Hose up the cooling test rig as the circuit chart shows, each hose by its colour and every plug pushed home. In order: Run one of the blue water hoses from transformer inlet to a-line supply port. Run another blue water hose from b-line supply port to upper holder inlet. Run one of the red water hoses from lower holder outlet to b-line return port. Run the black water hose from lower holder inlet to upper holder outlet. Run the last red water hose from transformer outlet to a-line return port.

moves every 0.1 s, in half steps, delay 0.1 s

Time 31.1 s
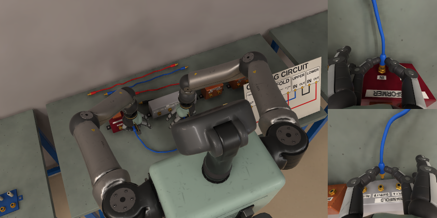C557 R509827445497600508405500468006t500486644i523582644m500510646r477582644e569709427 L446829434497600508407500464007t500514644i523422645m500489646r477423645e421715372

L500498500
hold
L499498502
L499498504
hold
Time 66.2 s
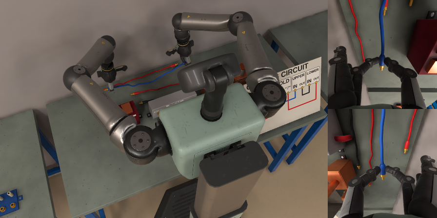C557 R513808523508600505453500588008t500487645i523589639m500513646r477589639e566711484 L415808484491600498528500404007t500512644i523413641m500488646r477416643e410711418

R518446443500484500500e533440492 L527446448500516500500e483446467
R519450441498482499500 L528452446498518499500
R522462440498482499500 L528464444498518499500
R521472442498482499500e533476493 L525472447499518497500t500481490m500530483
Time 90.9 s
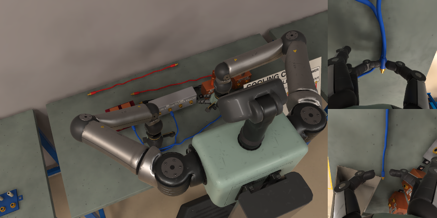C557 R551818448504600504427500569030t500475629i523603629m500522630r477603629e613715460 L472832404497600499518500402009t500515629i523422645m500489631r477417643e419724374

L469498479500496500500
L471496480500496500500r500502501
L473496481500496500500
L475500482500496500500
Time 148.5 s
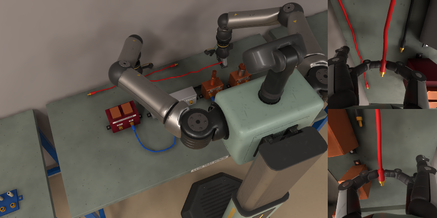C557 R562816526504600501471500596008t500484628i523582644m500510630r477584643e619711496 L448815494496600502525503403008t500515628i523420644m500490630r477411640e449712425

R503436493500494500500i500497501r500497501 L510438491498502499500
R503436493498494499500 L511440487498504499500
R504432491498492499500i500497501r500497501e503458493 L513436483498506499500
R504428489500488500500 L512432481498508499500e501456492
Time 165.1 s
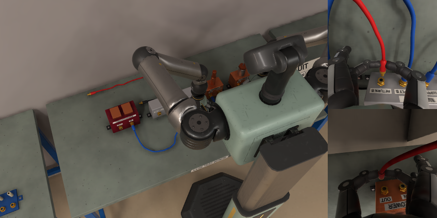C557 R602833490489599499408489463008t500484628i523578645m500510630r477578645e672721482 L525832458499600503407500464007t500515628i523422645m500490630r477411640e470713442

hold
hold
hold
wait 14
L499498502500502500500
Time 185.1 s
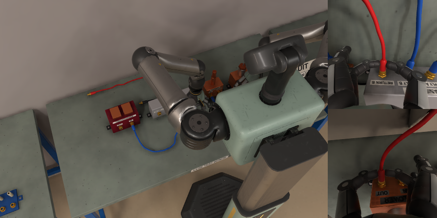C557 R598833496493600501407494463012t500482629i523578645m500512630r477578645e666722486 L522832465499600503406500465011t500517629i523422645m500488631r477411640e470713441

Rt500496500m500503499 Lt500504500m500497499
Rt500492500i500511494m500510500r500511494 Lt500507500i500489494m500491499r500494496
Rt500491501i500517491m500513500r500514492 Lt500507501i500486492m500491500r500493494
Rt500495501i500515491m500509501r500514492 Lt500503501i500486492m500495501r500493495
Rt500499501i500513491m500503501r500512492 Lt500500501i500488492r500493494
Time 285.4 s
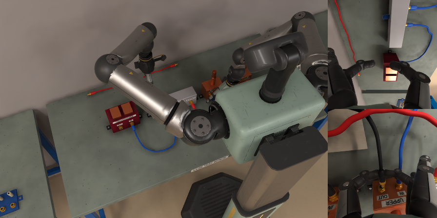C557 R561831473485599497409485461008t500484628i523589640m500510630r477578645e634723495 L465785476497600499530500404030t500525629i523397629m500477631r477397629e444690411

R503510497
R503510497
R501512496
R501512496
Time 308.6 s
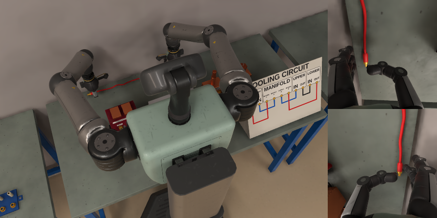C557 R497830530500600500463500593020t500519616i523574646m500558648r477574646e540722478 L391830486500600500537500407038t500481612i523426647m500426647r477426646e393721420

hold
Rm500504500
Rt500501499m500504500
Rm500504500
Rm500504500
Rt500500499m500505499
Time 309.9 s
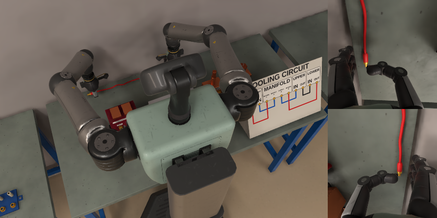C557 R497830530500600500464500593037t500520612i523574646m500574647r477574646e540722478 L391830487500600500537500407038t500481611i523426647m500426647r477426646e393721420

Rt500500499
hold
R504496495t500500499
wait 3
R501502496t500500499 L501500496
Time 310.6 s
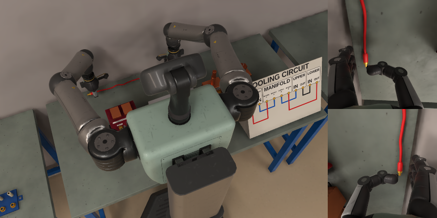C557 R498830530500600500464500593037t500519612i523574646m500574647r477574646e541722478 L391830487500600500537500407038t500481611i523426647m500426647r477426646e393721420

R503506497 L500504496
R507510498500498500500 L500510496
R507514498499496502500 L498514493499502502500
R506518496 L498518493
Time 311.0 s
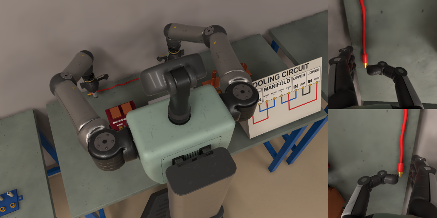C557 R498832530500600500462500593037t500520611i523574646m500574647r477574646e541723478 L391832486500600500537500407038t500481611i523426647m500426647r477426646e393722420

R507518492500498500500 L503518493
R507512488 L504512489
R507506483 L505504483
R509502478 L509502478
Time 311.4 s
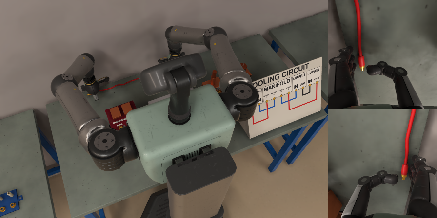C557 R500836529500600500461500592037t500520611i523574646m500574647r477574646e541725478 L391835485499600500537500407038t500481611i523426647m500426647r477426646e393724420

R511500472 L510500474
R512500468 L512498475
R512500468 L512498475
R512498470 L512498475
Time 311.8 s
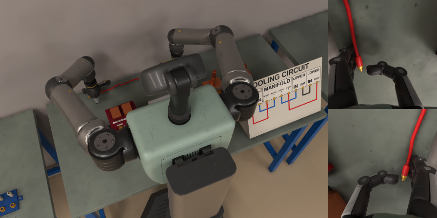C557 R502836523500600500461500592037t500520611i523574646m500574647r477574646e548724479 L393836480499600500536500407038t500481611i523426647m500426647r477426646e389724416

R514498471 L510498476
R511498472 L511496477
R510498474 L510496474
R509498471 L512498470
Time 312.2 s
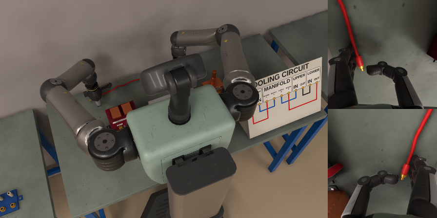C557 R504836517500600500461500592037t500520611i523574646m500574647r477574646e554723479 L396835475499600500537500407038t500481611i523426647m500426647r477426646e385723413

R510498470e510494502 L510498470
R509496471 L510498474
R509496478 L509500478
R506496485 L508500484
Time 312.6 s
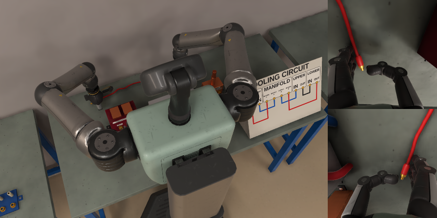C557 R506836512500600500461500592037t500520611i523574646m500574647r477574646e558721479 L398835470499600500537500407038t500481611i523426647m500426647r477426646e381722410

R504498491 L506500490
R502498494 L503498493
R501500496
L501498498
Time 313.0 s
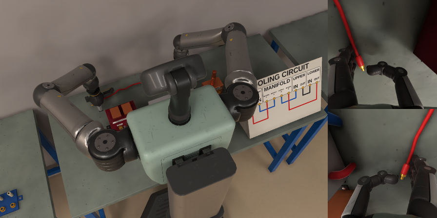C557 R507836510500600500461500592037t500520611i523574646m500574647r477574646e560721479 L399836468499600500537500407038t500481611i523426646m500426647r477426646e380722408

hold
hold
hold
hold
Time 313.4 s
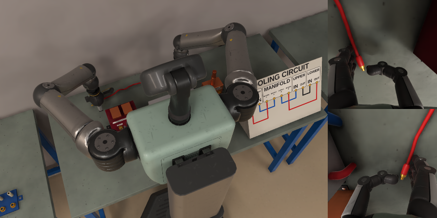C557 R506836510500600500461500592037t500520611i523574646m500574647r477574646e560721479 L399836468499600500537500407038t500481611i523426646m500426647r477426646e380722408

R499480504 L497482501
R496462509500502500500 L495466507
R497452514500506500500 L490456513501494498500
R499456514500510500500 L489458517501490498500
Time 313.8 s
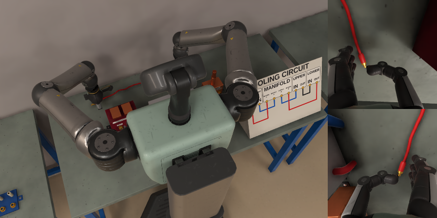C557 R506831512500600500462500593037t500520611i523574646m500574647r477574646e560719479 L398831469500600500537500407038t500481611i523426646m500426647r477426646e380720408

R500472511 L492474510
L499492502500498500500
hold
L501498498
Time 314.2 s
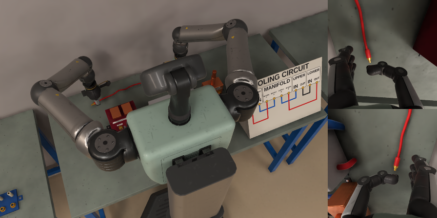C557 R506826514499600500466500594037t500520611i523574646m500574647r477574646e560716479 L396827471500600500541500409038t500481611i523426646m500426647r477426646e380718408

R501498498t500488508i500528483m500498500r500529483 Lt500512508i500472483m500502500r500471483
R497496501500502500500t500461518m500495500 L500496500500498500500t500538517m500506500
R497496503t500457517m500492500 L499498502t500543517m500509500
R495498507500504500500m500490500 L497498507499496502500t500535512m500510500
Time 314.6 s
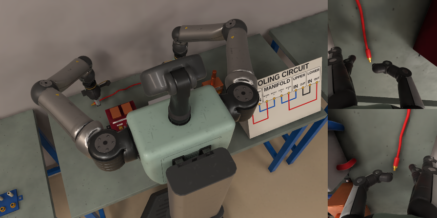C557 R505826515499600500467500594049t500503621i523598634m500570647r477598633e560716479 L396826472500600500542500409049t500497621i523402634m500430647r477402633e380718408

R493500512501506498500m500489500 L494500510499492502500i500497497m500510500
R492500514501508498500m500489499 L493500512500492500500m500510500
R493502512500508500500m500489499 L493500512500494500500m500511499
R495502513500508500500m500489499 L493498512500492500500m500511500
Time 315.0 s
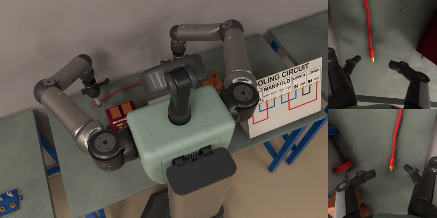C557 R503826518500600500471500596063t500476630i523602630m500557647r477602629e557717479 L395827475500600499546500411064t500524631i523398630m500442647r477398629e382719410

R496500516500506500500t500498498m500489500 L492498514500492500500t500502498m500511500
R493500517500506500500t500497499m500489497 L492500514501492503500t500503499m500511497
R492500514501508498500m500489492 L495500513501492503500t500503499m500512492
R495500513501508498500m500489488 L495498513500492500500m500512488
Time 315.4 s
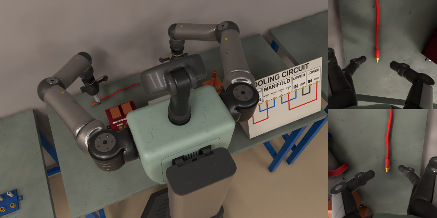C557 R502827521501600499477501597052t500474629i523602630m500543645r477603629e553719479 L393827478499600500551500414052t500526629i523397629m500456645r477398629e384720412

R497498514500506500500m500489487 L494496510500494500500m500511487
R500498511500504500500m500490491 L495498507500496500500m500510491
R500498504t500501501m500490496e479500498 L499498504500496500500t500499501m500510495
R500500500502502501500t500502501m500492499 L500498500t500498501m500508498
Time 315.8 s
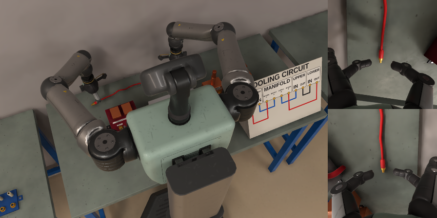C557 R501827525501600499480501598039t500473628i523602630m500530631r477603629e549720479 L392827481500600499555500417040t500527628i523397629m500470632r477398629e386721414

Rm500496500 Lt500497501
Rm500499499 Lt500496500i500501501m500501499r500501501
R501496498500500500500t500503499i500499500m500497498r500498502 L501498498t500500501i500500501m500501500r500500499
Rt500499500i500500499m500499500r500500499 Lt500501500m500502500r500500499
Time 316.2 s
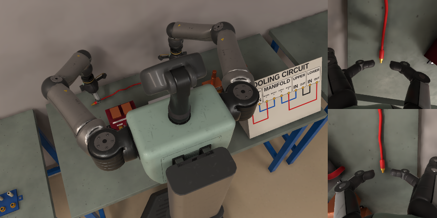C557 R501827525501600500481500598032t500474629i523602630m500524631r477603629e549720479 L392827481499600499556500417031t500525629i523398629m500476630r477398630e387721415

Rt500499500i500501499m500499500 Lt500500499i500503503m500506498r500502502
Rt500501499i500499501m500496499r500499501 Lt500500499i500501500m500501500r500499499
Rt500501500i500501500m500499500r500502498 Lt500499500i500499499
Rm500500501
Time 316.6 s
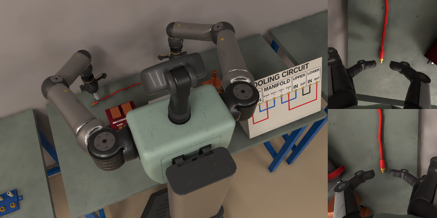C557 R501827525501600500481501598029t500475628i523602630m500522630r477599632e548720479 L391827481499600499556500417028t500525628i523400632m500479630r477398630e387721415

Ri500501499m500502501 Lm500498501
R501500498r500504496 L501500498i500497497r500498498
R501510498r500504496 L500510500r500498498
R501524496 L500522500502500501500
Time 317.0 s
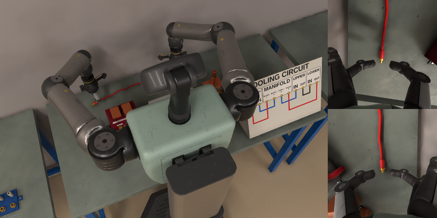C557 R501828525501600500481500598030t500475629i523602629m500523631r477600632e548720479 L391827481499600499556500417030t500524629i523399631m500477631r477402633e387721415

R503534497502500501500 L500534500i500497497
R503538497 L499538502r500498498
R501534498 L502536501501498503500
R501528498503498499500 L502528501
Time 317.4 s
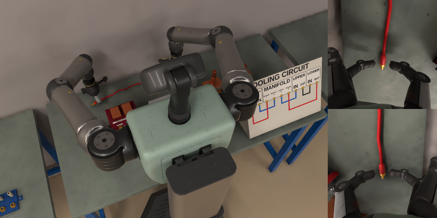C557 R501836525501600500481500598030t500475629i523602629m500523631r477600632e547724479 L391835482499600500556500417030t500524629i523400632m500477631r477404635e389726416

R501514498 L503514499r500496497
hold
L501498496
Lr500496496
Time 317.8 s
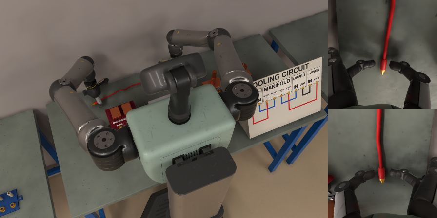C557 R501839525501600501480499598030t500475629i523602629m500523631r477600632e545727478 L391838482498600500556501417030t500524629i523400632m500477631r477402633e391728417

Lr500496496
hold
hold
R501500496500502500500 L500500496
R501504496 L500502494
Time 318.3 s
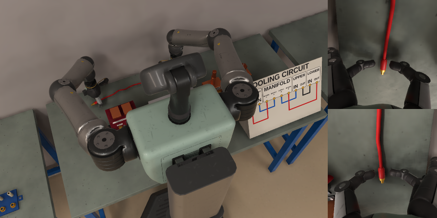C557 R501839525501600501481499598030t500475629i523602629m500523631r477600632e546727478 L391839482498600500556501417030t500524629i523400632m500477631r477401633e391728417

R500504496500502500500 L498506493
R501502496 L498506493501502498500
R501504496500502500500 L500504496
R501506496 L500504496
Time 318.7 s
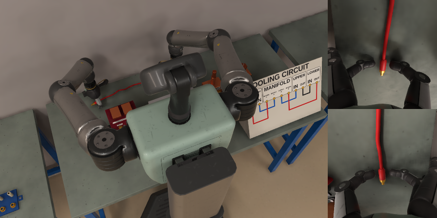C557 R501840525501600501482499598030t500475629i523602629m500523631r477600632e545728478 L391840482499600500556501417030t500524629i523400632m500477631r477401633e390729417

R501504498499502502500 L500504494
R503504497 L498504493r500494495
R501496496 L501498498i500497497
R501496496501500498500r500502498 Lr500496497
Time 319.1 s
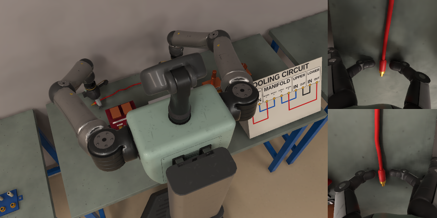C557 R501841525500600501483499599030t500476628i523602629m500523630r477600632e545729478 L391841481499600501556501417030t500524628i523400632m500477630r477400631e390730416

Rr500504496
Li500497498
Rr500504496 Li500497497
Lt500501500i500496497
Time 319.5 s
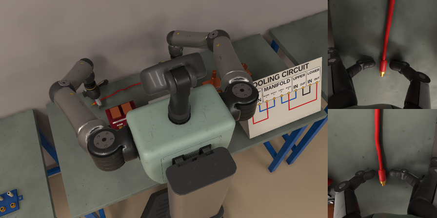C557 R501841525501600501483499599030t500476629i523602629m500523630r477600632e545729478 L391841482499600501556501417030t500524629i523399631m500477631r477397629e390730416

R503498499t500503500m500497500r500503497 L501498496t500497500i500498498m500503500
R501500498t500505500m500495500 L500498494t500495500m500505500
hold
Rm500495500 Lm500505500
